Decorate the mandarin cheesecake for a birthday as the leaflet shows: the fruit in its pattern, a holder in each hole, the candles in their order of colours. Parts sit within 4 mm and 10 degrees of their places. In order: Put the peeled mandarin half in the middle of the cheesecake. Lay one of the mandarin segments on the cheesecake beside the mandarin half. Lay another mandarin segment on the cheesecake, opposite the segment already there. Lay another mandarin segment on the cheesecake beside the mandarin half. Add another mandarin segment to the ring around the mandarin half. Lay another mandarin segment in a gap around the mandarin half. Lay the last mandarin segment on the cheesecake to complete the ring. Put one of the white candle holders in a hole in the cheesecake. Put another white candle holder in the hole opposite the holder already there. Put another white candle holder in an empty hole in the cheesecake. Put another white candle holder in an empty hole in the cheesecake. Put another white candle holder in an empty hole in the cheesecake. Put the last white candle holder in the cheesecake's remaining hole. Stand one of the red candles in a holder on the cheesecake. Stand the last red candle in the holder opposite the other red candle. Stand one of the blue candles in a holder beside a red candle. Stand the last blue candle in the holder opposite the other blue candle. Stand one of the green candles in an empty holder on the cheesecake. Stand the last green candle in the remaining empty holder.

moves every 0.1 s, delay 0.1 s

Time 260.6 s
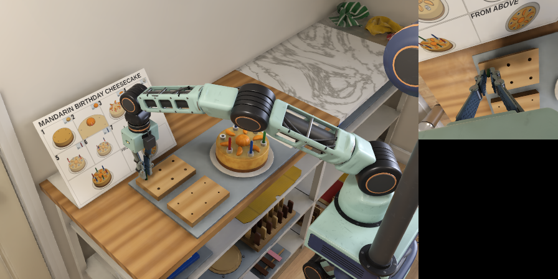C541 R451736489501600499569499572009e527646450

hold
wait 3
R500497500
R500492500
R500486500
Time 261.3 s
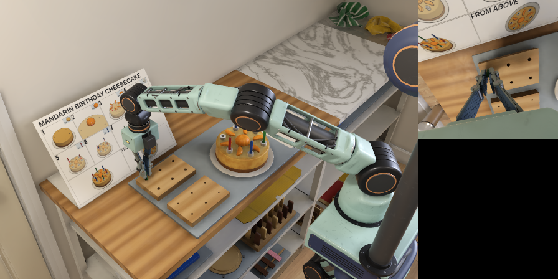C541 R451735489501600499569499572008e527645450

R500481500
R500476500
R500472501
R500466501
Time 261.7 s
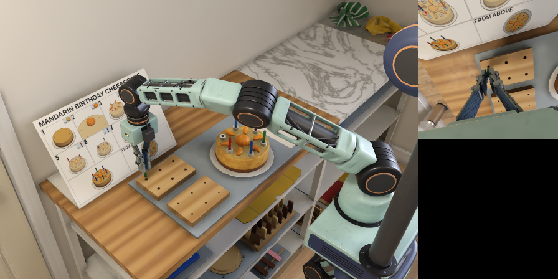C541 R451727489501600499569500572008e528643450

R503462502
R512464508
R524472515
R534484521
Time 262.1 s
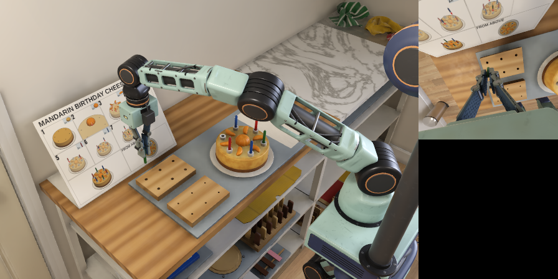C541 R453712491501600500569499572008e532637451

R539494523e520473498
R540499525e519477499
R540499525e519479502
R540498525e519481504
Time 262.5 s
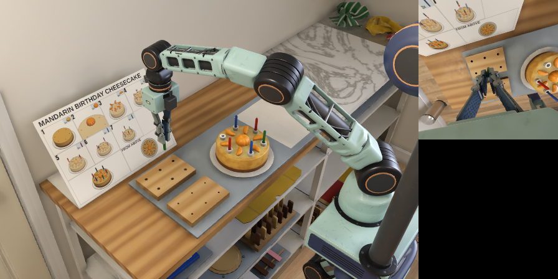C541 R469708500501600499569500572008e541625451

R538498523e518484504
R538499523
R538499523
R537499522
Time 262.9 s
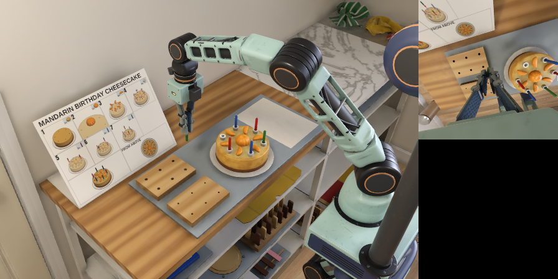C541 R486707511501600499569500572008e549617453

R535499521
R532499518
R529499516
R527500516
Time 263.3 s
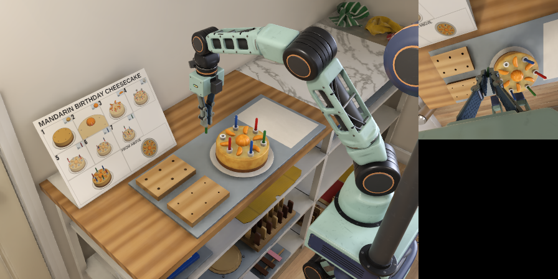C541 R501707520501600499569500572008e557612456

R524502516
R519507513
R513512509
R508515505
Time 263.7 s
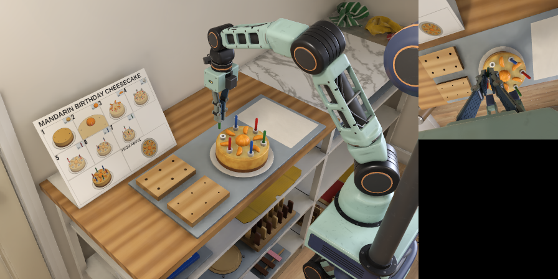C541 R512708526501600499569500572008e560610458

R504516502
R502514500e494504500
R501511500
R500507500
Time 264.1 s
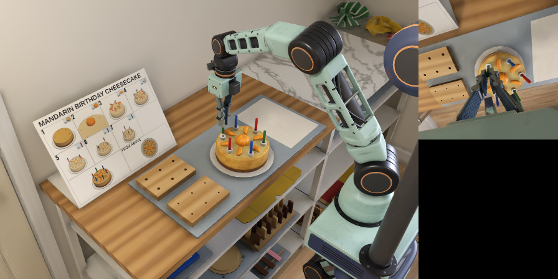C541 R514714528502600499569499572008e559612459

R499504500
R499502500
hold
hold
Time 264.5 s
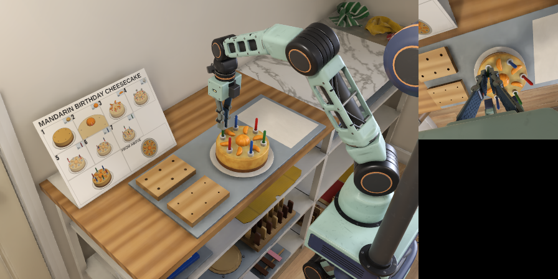C541 R514716528501600499569499572008e558612459

R500501500
R500502499
R500503499
R500504500
R500505500
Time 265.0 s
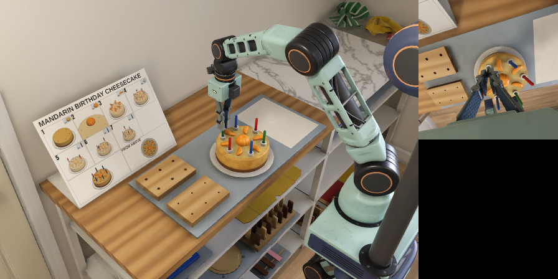C541 R514717527501600499569499572008e558612459

R501504500
R501502500
hold
hold
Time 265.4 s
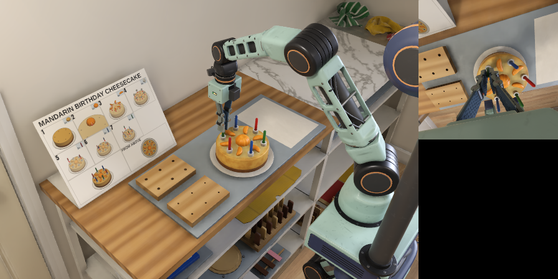C541 R514719527501600499569499572008e557613460

hold
R499501501
R499503501
R499504500
